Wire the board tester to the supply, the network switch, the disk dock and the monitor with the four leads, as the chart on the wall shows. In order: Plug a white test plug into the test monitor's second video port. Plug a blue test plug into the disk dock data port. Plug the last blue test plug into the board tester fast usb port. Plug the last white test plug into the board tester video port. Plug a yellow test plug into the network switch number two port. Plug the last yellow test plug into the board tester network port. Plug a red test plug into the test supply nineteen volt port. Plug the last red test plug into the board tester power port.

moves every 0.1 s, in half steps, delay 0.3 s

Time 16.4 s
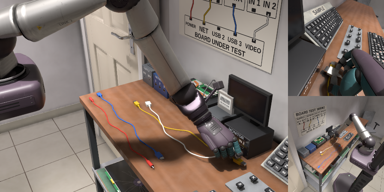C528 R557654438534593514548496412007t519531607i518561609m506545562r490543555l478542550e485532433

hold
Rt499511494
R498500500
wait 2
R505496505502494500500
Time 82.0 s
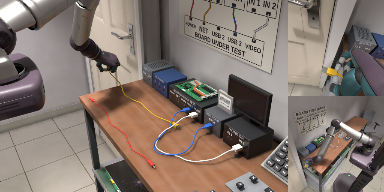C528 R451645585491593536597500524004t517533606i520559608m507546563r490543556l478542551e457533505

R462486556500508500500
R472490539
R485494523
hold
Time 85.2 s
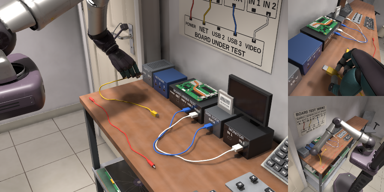C528 R485640546533593518553498415004t519533607i518558607m507546563r490543555l478543551e464531498

R547538510
R536520514t499508496i502490494
R524510511
R513504505
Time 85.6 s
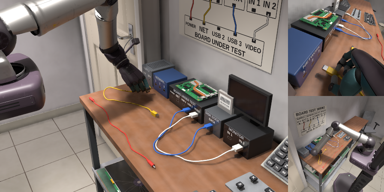C528 R494653542534593515548496413004t519533607i518558607m507546563r490543555l478542551e467542497

Rt500508496
R502500498
hold
hold
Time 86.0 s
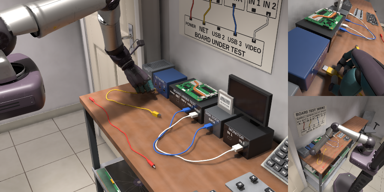C528 R498655544534593515548496413004t519533607i518558607m507546563r490543555l478542551e467546498

hold
R501494496502496500500
R503490496504490501500
R507488495506486501500
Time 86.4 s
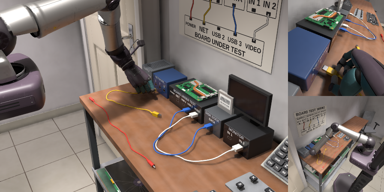C528 R498655544534593515548496413004t519533607i518558607m507546563r490543555l478542551e467546498

R507488495506486501500
R505490495506490501500
hold
hold
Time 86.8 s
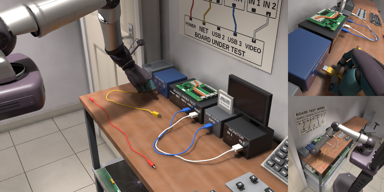C528 R499654544533593518552498415004t519533607i518558607m507546563r490543555l478542551e468544497

hold
hold
R502500498500498500500
R506500501498498500500
R509500504
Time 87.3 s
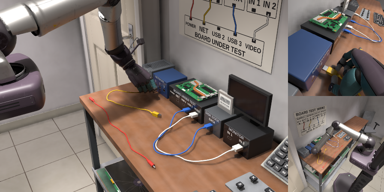C528 R499653544532592521555500417004t519533607i518558607m507546563r490543555l478542551e469542495

R511500506
R511500504
R511498504t498508496i502490493
R509498504
R511498504500502498500t499510495i503488492
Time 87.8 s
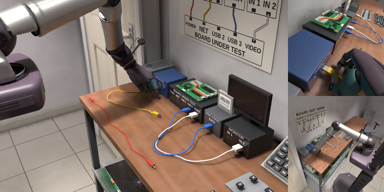C528 R501653545532593520556499417004t519533607i518558607m507546563r490543555l478542551e469543496

R511498506500504498500t500512493i503486490
R513498507500506500500t501515492i503484489
R514496509502506500500t502516491i503482488
R516496509t503518489i503480486
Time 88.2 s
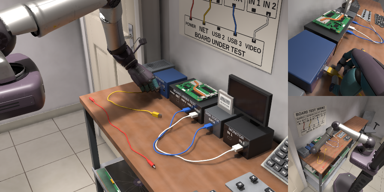C528 R502654545532593520556499417004t517533607i518558607m507546563r490543555l478542551e469544496

Rt504519488i504480485
hold
R508498502500502500500
R506498501
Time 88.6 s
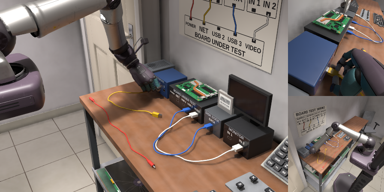C528 R503654546533593519553499415004t516533607i518559607m507546563r490543555l478542551e469545496

hold
hold
R501498496500496500500
R495498493500492500500
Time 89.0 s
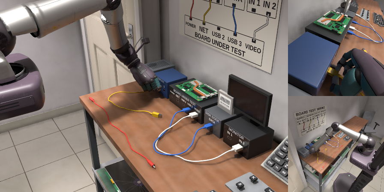C528 R504653546533593519552499415004t516533607i518559607m507546563r490543555l478542551e469545496

R493498493
hold
Rt503516491i504483489
Rt501512494i503487492m500500499r500501499l500501499
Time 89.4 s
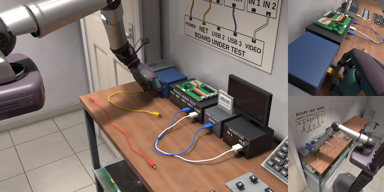C528 R504653546533593520554499416004t516533607i518559607m507546563r490543555l478542551e469545496

Rt501510494i503488492
Rt501513493i503486491r499500500
Rt501511495i503488493r500500501l500500501
R498496498t500504498i500496498r500500501
R500494500t500499500i498501500r501500500l500499500
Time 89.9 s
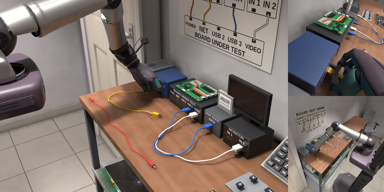C528 R504654546532593520555499417004t518533607i518558607m507546562r490544555l478542550e469544496

R496480499502502498500t499497500i494503499r500500499
R489468492500506498500t500494500i498505500l500500499
R485458483500516500500t499493501i498507500m500499505r500497503l501499503
R483458474500526500500t500497499m500498508r500498506
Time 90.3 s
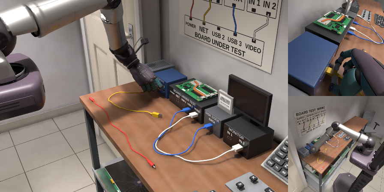C528 R504653546532593520555499416005t518532607i520559608m507546562r490544556l477542551e469544496

R486466469500538500500m499500507r500497506l501499505
R487474463502546500500t500502499m499500506r500499506l500499503
R492484458502550500500m500500505l501497504
R496492452502554500500m500499504r500501503l501498503
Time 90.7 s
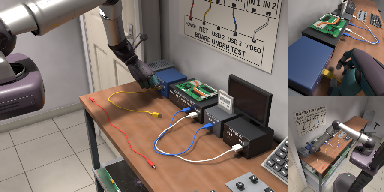C528 R502648544534592518550499413015t517525607i517566608m507544566r490541558l478541552e469541495

R498496449500554502500m500500502r500500502l501499503
R501498445500556502500m500500501r500500502
R505498444500554502500
R508500442500554500500l500500501
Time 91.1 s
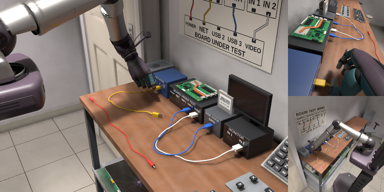C528 R501645538537592510527500404013t517527607i517567608m506544573r490540564l479538557e470540494

R509502438500554500500
R509504437500556500500
R507504434500556500500l500501501
R507506436502554500500
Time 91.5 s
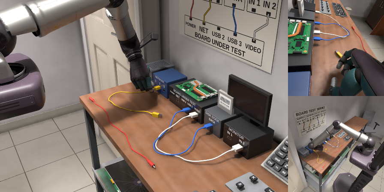C528 R501645530538593499498500400013t517527606i517567608m506544574r490540566l479538559e472543491

R504508440502548500500
R503510447502542500500
R501510457500534500500
R501508467500526500500
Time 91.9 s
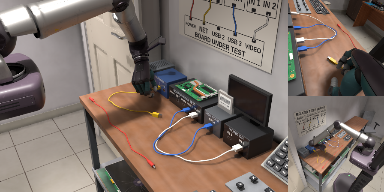C528 R503646520536593488470500405013t517528606i517567608m506544574r490540566l479539560e476545487

R501504478
hold
hold
hold
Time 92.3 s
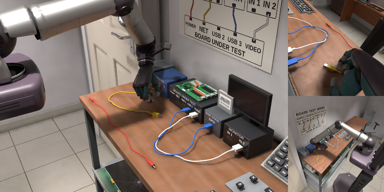C528 R503648513533593482451500413013t517528606i517567608m506544574r490540566l479539560e478546482

hold
R498512479
R497526463500498500500
R495542454
R496550460
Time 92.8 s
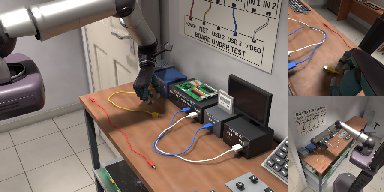C528 R503648512533593481448500414013t517528606i517567608m506544574r490540566l479539560e479547481

R495550474500498502500
R497546485
R497534493
R499522496
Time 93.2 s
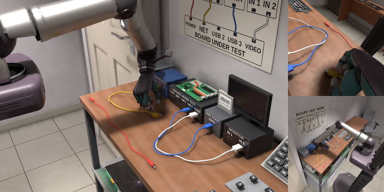C528 R502653506533593481449500414013t517528606i517567608m506544574r490540566l479539560e480548479

R500512498
R502502500
R502498502
R504494503
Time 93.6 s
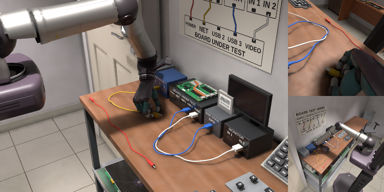C528 R502659505532593481450500414013t517528606i517567608m506544574r490540566l479539560e481552479

R503492505
R503490507
R502488509
R504486509
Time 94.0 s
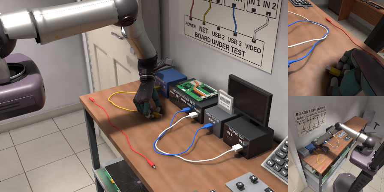C528 R503660505532593481450500414013t517528606i517567608m506544574r490540566l479539560e480553480

R506486511
R509488514
R511490517
R510490518
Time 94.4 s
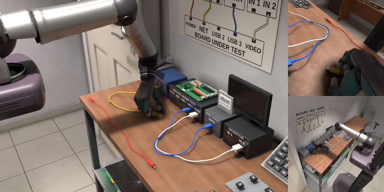C528 R503658507532593481450500414013t517528606i517567608m506544574r490540566l479539560e480553480

R504480519
R496470520
R486466518
R481472514
